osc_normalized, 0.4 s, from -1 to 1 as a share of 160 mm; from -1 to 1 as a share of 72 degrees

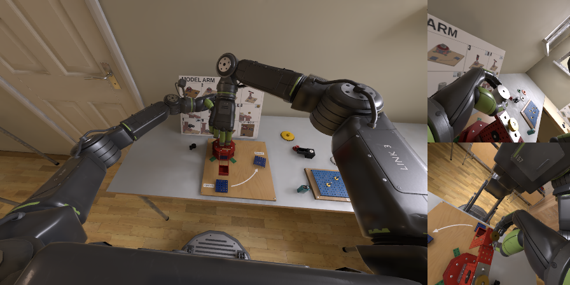R 431 -5 1016, -2 2 -100, -100 8 3, 16, tips 13 30 124, 23 62 124, 6 61 123, -10 40 65, -22 39 58. L 594 -6 1020, -33 -91 -24, -94 34 0, 32, tips 15 -23 124, 24 -69 124, 6 -69 125, -10 -43 56, -22 -42 51. Base. Head 5 50. Camera 101 9 1395, 63 5 -77, 8 -100 0

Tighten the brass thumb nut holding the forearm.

[0.011, -0.006, 0.003, -0.015, 0.009, -0.634, 1.00, 0.012, 0.054, -0.023, -0.005, -0.044, -0.017, 0.000, -0.031, -0.010, 0.000, 0.000, -0.017, 0.008, 0.006, -0.016, 0.001, -0.004, -0.001, 0.000, 0.000, 0.000, 0.64, 0.000, 0.000, 0.000, 0.000, 0.000, 0.000, 0.000, 0.000, 0.000, 0.000, 0.000, 0.000, 0.000, 0.000, 0.000, 0.000, 0.000, 0.000, 0.000, 0.000]
